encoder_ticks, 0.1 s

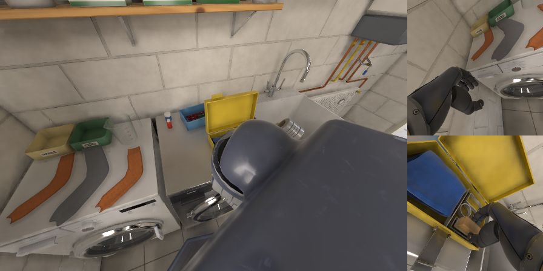R joints 90 20 13 107 25 -97 -62, 92 -617 65, -14 -22 -96, 80 -59 2, 23, tips 15 28 124, 24 65 126, 7 66 125, -10 43 56, -22 42 51. L joints 21 20 5 117 23 -101 -25, 454 290 114, 9 -2 -100, -98 18 -9, 36, tips 15 -21 124, 21 -72 125, 4 -72 125, -12 -73 122, -28 -75 109. Torso joints 592. Base. Head -56 47. Camera 77 -67 603, 39 -56 -73, -82 -57 0
3073,2276,2195,3265,2329,948,1338,23,15,28,124,24,65,126,7,66,125,-10,43,56,-22,42,51,2292,2281,2106,3384,2306,897,1760,36,15,-21,124,21,-72,125,4,-72,125,-12,-73,122,-28,-75,109,592,0,0,2048,1416,2580

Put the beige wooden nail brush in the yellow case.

3065,2265,2205,3260,2329,962,1329,8,17,46,119,23,55,123,5,56,122,-11,44,55,-22,42,51,2292,2282,2106,3384,2306,896,1760,36,15,-21,124,21,-72,125,4,-72,125,-12,-72,122,-28,-74,110,591,0,0,2048,1417,2580
